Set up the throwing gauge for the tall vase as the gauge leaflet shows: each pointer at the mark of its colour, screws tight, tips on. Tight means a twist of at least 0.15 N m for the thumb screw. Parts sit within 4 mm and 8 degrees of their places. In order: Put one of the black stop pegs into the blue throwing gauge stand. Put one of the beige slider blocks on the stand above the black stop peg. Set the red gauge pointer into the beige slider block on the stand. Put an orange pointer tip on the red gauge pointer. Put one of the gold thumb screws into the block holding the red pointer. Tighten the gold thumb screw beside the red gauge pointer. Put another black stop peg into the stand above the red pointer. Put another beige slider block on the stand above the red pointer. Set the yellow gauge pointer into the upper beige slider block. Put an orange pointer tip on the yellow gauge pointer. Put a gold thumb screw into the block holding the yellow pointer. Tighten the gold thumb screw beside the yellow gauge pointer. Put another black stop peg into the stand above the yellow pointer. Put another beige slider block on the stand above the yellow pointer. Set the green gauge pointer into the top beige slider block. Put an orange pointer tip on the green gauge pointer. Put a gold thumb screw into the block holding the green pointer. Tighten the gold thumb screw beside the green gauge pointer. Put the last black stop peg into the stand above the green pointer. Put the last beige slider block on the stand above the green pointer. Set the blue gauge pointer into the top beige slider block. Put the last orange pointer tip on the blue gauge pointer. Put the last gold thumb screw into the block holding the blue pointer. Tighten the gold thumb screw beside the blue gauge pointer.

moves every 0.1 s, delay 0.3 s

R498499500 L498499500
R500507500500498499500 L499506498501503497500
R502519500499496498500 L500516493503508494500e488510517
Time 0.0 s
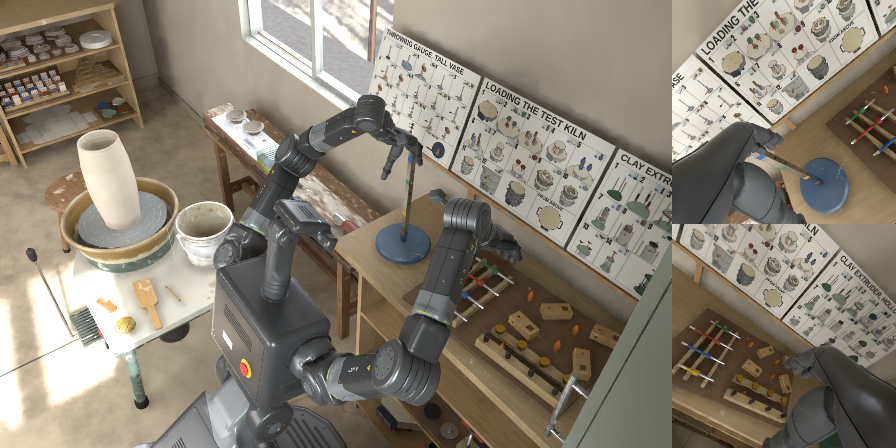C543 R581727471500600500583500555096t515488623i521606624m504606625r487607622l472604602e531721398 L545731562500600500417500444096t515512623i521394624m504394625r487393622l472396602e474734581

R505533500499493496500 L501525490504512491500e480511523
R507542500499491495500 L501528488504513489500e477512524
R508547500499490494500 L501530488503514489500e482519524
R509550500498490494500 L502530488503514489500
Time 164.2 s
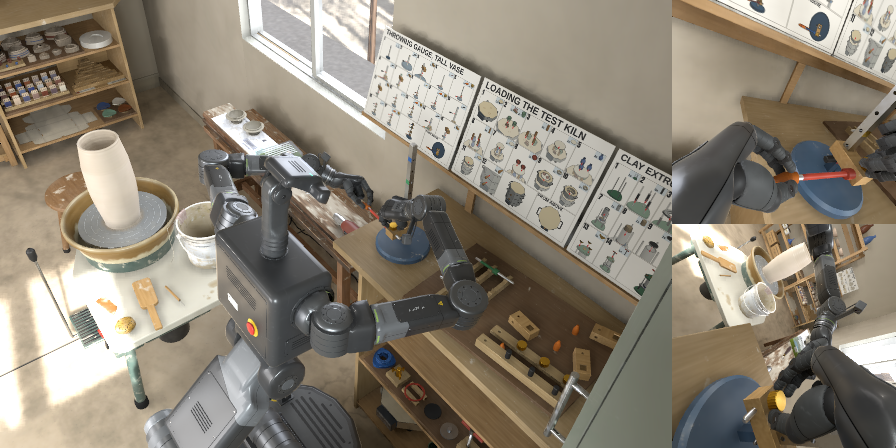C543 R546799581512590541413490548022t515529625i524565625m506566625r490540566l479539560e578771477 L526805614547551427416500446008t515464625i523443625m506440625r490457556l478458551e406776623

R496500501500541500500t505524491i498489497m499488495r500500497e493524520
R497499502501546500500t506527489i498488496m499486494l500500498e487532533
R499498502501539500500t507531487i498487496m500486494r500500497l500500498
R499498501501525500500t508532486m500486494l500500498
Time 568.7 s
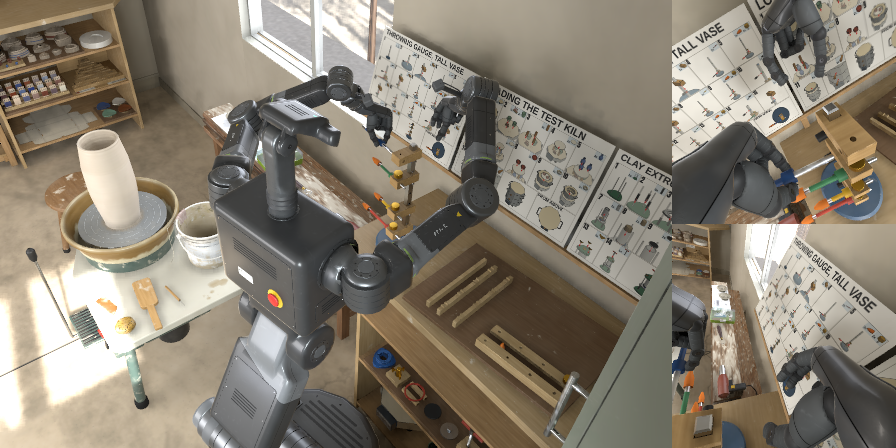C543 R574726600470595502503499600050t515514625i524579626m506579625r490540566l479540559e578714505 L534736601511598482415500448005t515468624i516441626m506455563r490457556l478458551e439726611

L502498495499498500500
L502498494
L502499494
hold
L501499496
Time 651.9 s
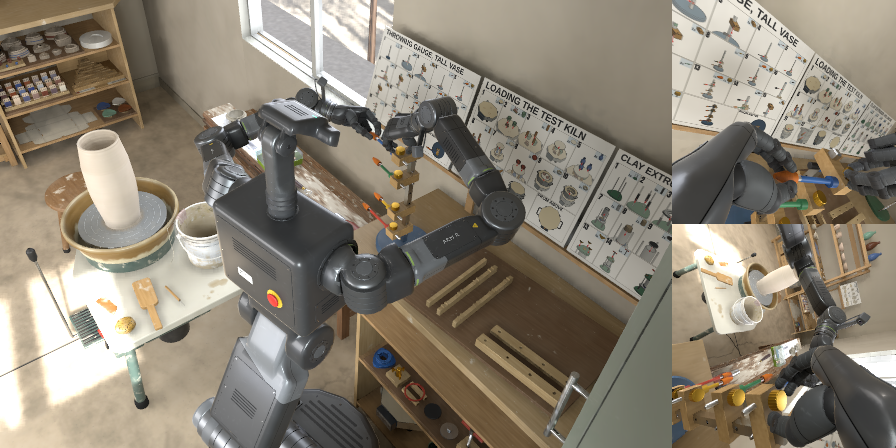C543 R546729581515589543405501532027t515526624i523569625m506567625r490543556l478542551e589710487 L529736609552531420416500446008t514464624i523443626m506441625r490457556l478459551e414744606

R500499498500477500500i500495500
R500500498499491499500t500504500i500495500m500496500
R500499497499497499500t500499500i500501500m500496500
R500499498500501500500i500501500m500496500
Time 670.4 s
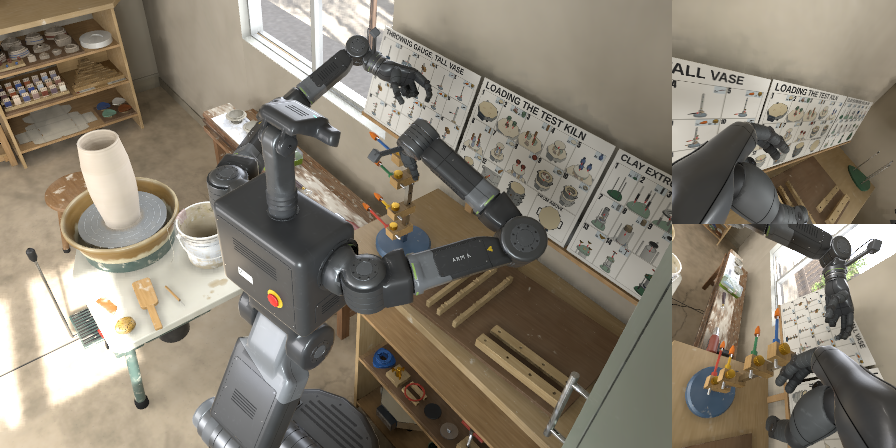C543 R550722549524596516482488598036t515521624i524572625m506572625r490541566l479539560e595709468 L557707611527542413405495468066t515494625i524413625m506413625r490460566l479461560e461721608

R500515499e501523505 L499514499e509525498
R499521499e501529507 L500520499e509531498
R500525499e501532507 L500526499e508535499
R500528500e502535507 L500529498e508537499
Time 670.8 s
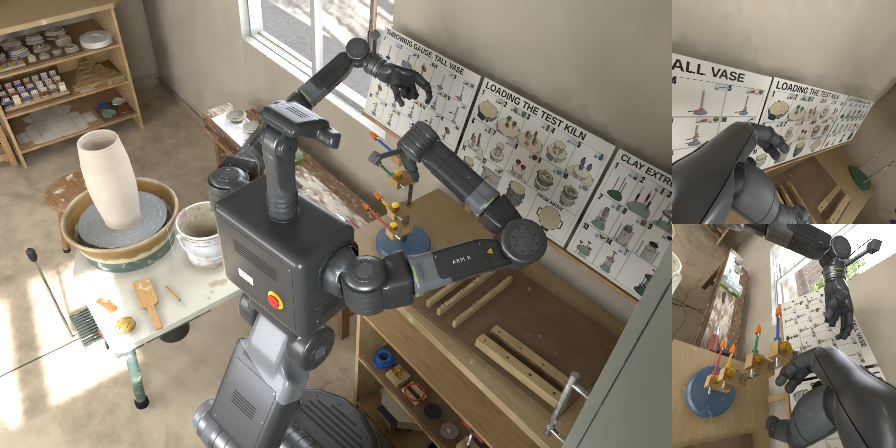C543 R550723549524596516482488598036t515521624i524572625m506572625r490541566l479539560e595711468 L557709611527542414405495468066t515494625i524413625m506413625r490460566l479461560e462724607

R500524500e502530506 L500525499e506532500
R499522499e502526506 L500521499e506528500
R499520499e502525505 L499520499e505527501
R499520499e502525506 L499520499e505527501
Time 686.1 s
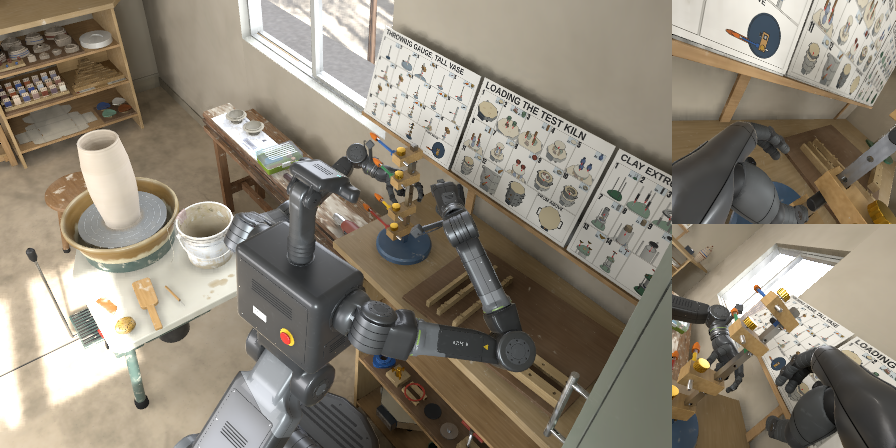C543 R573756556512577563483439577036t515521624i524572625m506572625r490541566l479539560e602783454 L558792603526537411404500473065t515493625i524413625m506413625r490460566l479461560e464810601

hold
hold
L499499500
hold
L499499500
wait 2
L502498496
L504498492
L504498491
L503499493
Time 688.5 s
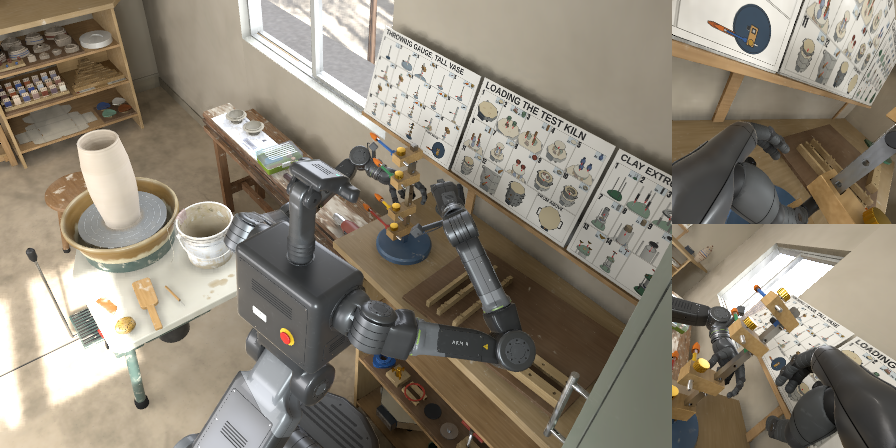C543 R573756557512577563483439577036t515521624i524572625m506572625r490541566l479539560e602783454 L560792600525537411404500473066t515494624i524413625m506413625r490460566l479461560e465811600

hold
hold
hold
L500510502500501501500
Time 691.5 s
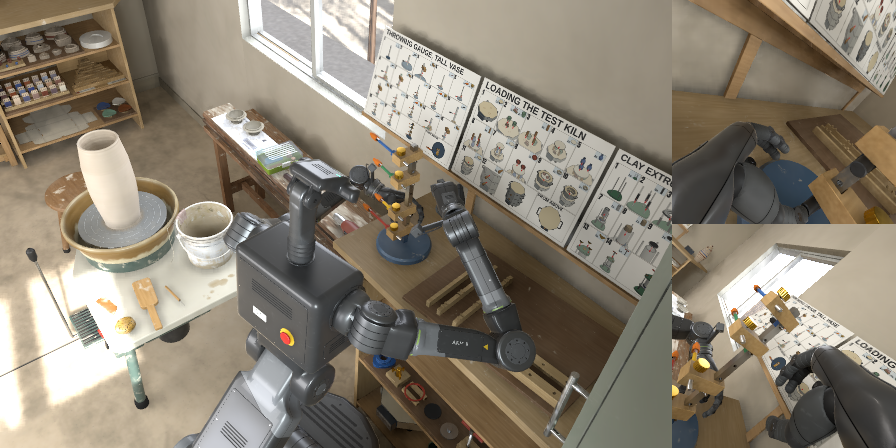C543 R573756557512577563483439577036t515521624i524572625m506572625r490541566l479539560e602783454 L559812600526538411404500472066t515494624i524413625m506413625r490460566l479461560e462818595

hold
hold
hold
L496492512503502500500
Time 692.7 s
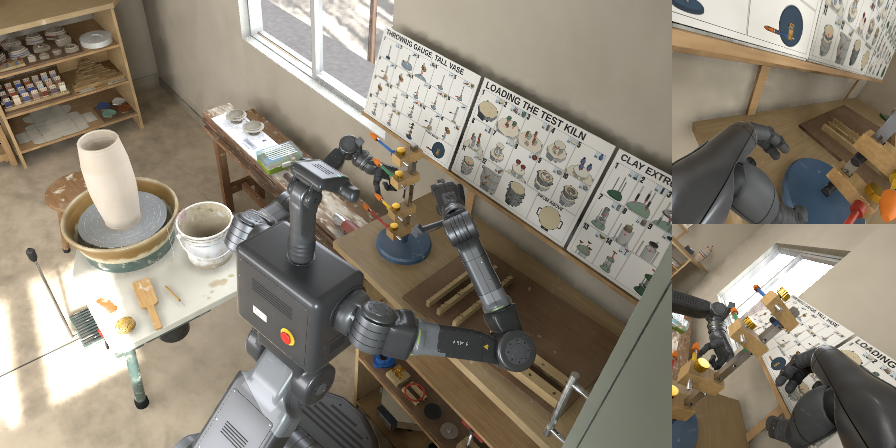C543 R573756557512577563483439577036t515521624i524572625m506572625r490541566l479539560e602783454 L548801618519552417402503479066t515493624i524413625m506413625r490460566l479461560e461804605

L447487515511503497500
L447489514511502497500
L450489513510502496500
L459491511508502497500
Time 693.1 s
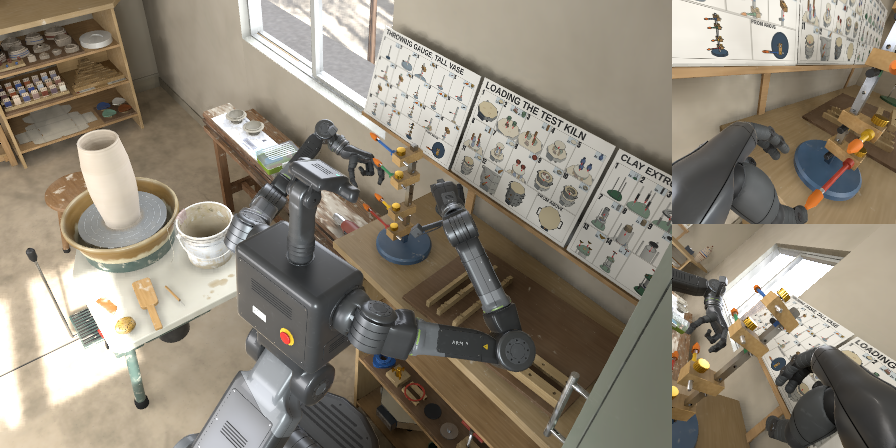C543 R573756557512577563483439577036t515521624i524572625m506572625r490541566l479539560e602783454 L525793627518566427402510485066t515493624i524413625m506413625r490460566l479461560e448800609

L469492509506502498500
L483495505504501499500
hold
hold
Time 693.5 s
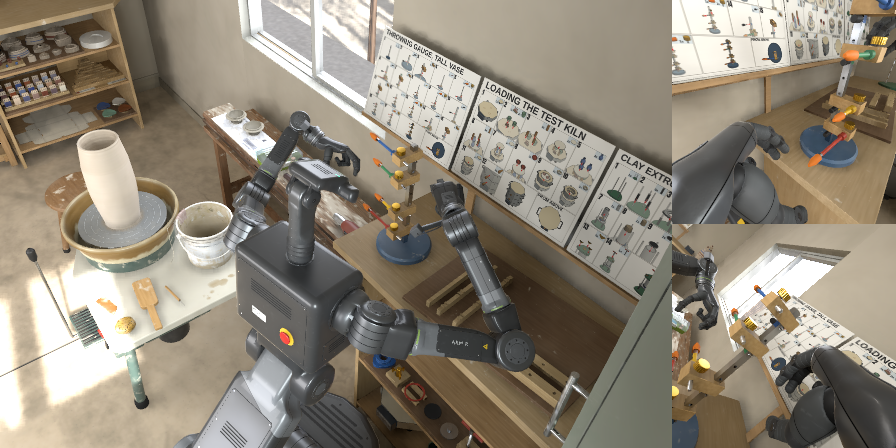C543 R573756557512577563483439577036t515521624i524572625m506572625r490541566l479539560e602783454 L506790633520574436402517489066t515493624i524413625m506413625r490460566l479461560e434798610

hold
hold
hold
L501499498
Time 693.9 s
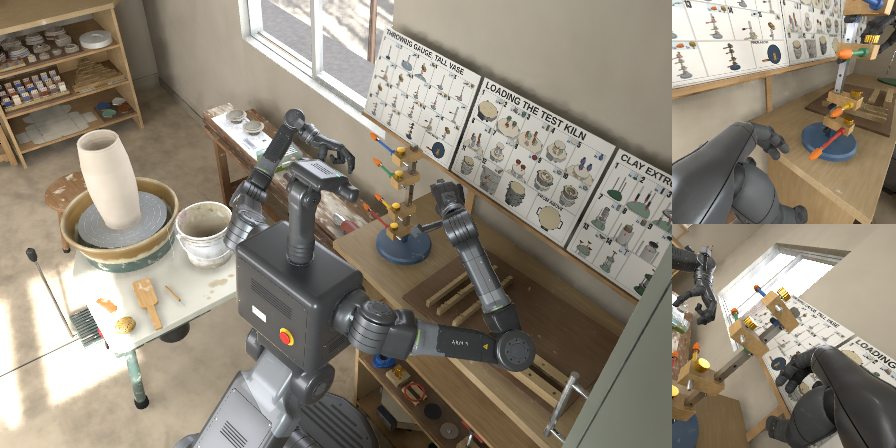C543 R573756557512577563483439577036t515521624i524572625m506572625r490541566l479539560e602783454 L504789635520575437402518490066t515493624i524413625m506413625r490460566l479461560e432797610

hold
L500499498
hold
hold
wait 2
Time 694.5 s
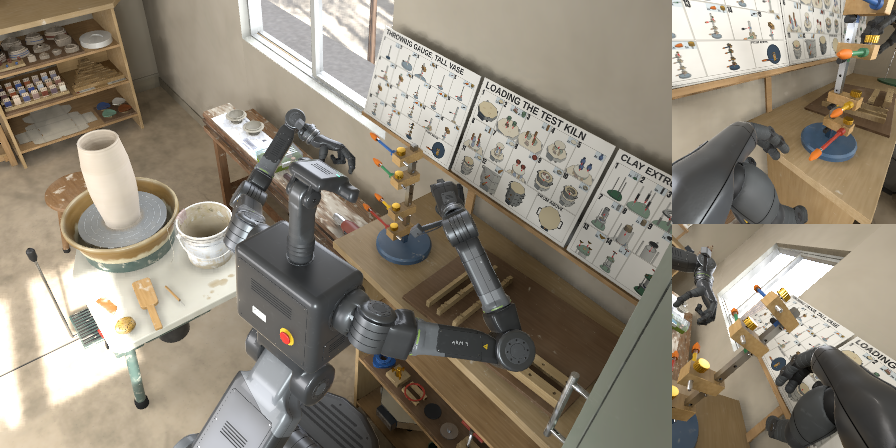C543 R573756557512577563483439577036t515521624i524572625m506572625r490541566l479539560e602783454 L504789634520575437402517490066t515493624i524413625m506413625r490460566l479461560e432798610

hold
hold
hold
hold
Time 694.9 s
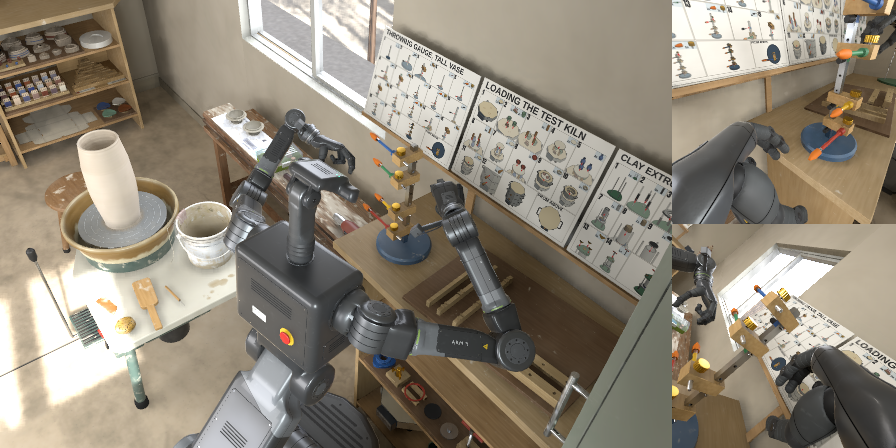C543 R573756557512577563483439577036t515521624i524572625m506572625r490541566l479539560e602783454 L504789634520575437402517490066t515493624i524413625m506413625r490460566l479461560e432798610

hold
hold
hold
hold
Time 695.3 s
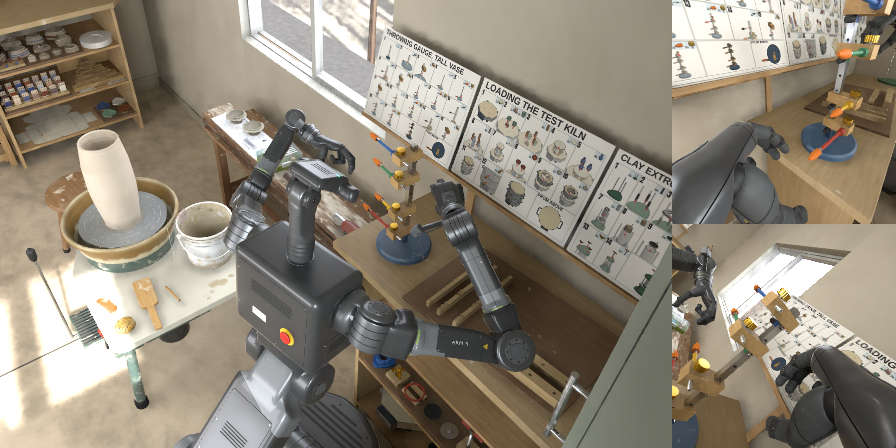C543 R573756557512577563483439577036t515521624i524572625m506572625r490541566l479539560e602783454 L504789634520575437402517490066t515493624i524413625m506413625r490460566l479461560e432798610

done
